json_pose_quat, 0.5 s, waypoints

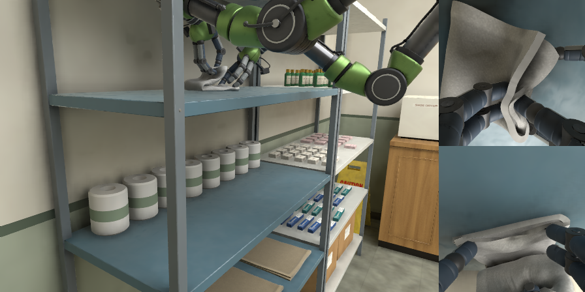R 686 -4 1264, 30 60 -74, -85 53 9, 70, tips 0 -44 145, 12 43 147, -12 43 146. L 700 50 1304, -5 -36 -93, -26 -90 36, 1, tips 0 8 144, 12 -9 146, -12 -10 145. Camera 137 831 1281, 56 -80 -21, -82 -57 1
{"right": {"position": [0.686, -0.004, 1.264], "rotation": [0.292, -0.439, 0.824, 0.209], "gripper": 0.070, "thumb": [0.000, -0.044, 0.145], "index": [0.012, 0.043, 0.147], "middle": [-0.012, 0.043, 0.146]}, "left": {"position": [0.700, 0.050, 1.304], "rotation": [0.184, 0.974, -0.134, 0.000], "gripper": 0.001, "thumb": [0.000, 0.008, 0.144], "index": [0.012, -0.009, 0.146], "middle": [-0.012, -0.010, 0.145]}}

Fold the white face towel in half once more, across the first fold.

{"right": {"position": [0.686, -0.004, 1.262], "rotation": [0.288, -0.440, 0.822, 0.216], "gripper": 0.071, "thumb": [0.000, -0.045, 0.146], "index": [0.012, 0.045, 0.147]}, "left": {"position": [0.690, 0.039, 1.304], "rotation": [0.180, 0.974, -0.135, 0.001], "gripper": 0.000, "thumb": [0.000, -0.011, 0.133], "index": [0.012, 0.008, 0.138], "middle": [-0.012, 0.005, 0.138]}}
